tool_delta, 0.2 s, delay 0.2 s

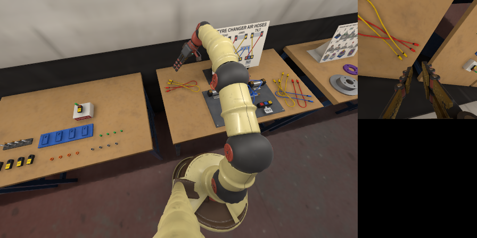R -7 620 694, -50 86 2, -61 -34 -71, 25. Base. Camera 864, 0 91 42, 100 0 0

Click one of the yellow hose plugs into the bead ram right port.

R466468611519526446500 B500500500
